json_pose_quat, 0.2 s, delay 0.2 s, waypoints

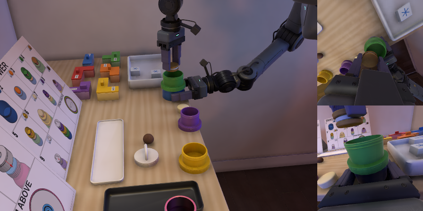R 480 -18 20, 86 50 -9, 51 -86 0, 81. L 475 0 139, 0 0 -100, -31 -95 0, 47. Base. Camera 156 955 557, 31 -81 -50, -94 -35 -3
{"right": {"position": [0.480, -0.018, 0.020], "rotation": [0.177, -0.711, -0.194, -0.652], "gripper": 0.081}, "left": {"position": [0.475, 0.000, 0.139], "rotation": [0.002, -0.988, 0.157, 0.000], "gripper": 0.047}, "base": [0.000, 0.000, 0.000]}

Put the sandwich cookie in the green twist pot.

{"right": {"position": [0.479, -0.018, 0.020], "gripper": 0.073}, "left": {"position": [0.478, -0.018, 0.114], "rotation": [0.002, -0.988, 0.156, -0.001], "gripper": 0.045}, "base": [0.000, 0.001, 0.001]}
